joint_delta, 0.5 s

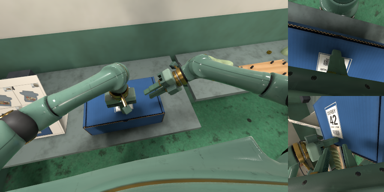R joints 44 52 -65 107 120 -54 43, 387 -97 197, 0 83 -56, 0 -56 -83, 32. L joints 52 13 -73 95 98 -123 115, 368 19 127, -8 0 -100, 1 100 0, 0. Torso joints 476. Base. Head -12 57. Camera 96 -14 650, 53 -11 -84, -20 -98 0

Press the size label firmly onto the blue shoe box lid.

R500499500498501499499500 L501498503492496502491501 B500500500 E499500
